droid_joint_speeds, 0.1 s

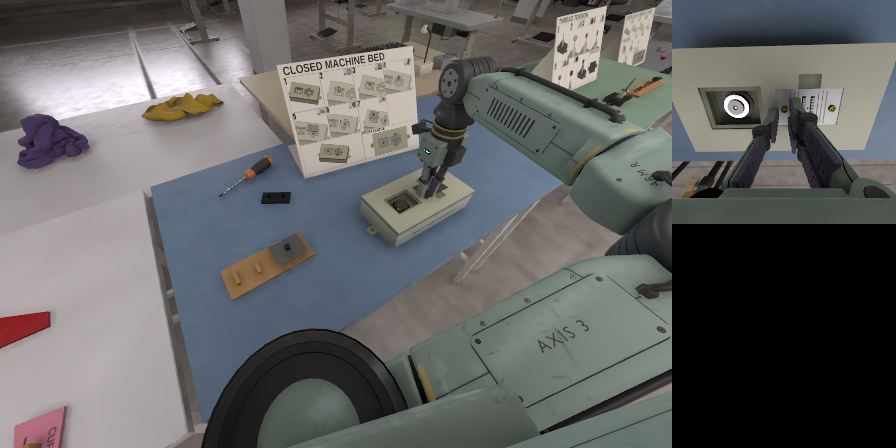R joints 90 112 -89 95 112 -89 167, 620 -341 79, 0 1 -100, 30 -95 -1, 13. Torso joints 618. Base. Head -13 51. Camera 230 -17 492, 62 -15 -77, -23 -97 0

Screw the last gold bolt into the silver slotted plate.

[0.00, -0.07, 0.04, 0.01, -0.07, -0.04, -1.09, 0.88, 0.012, 0.000, 0.000, 0.00, 0.00, 0.00]
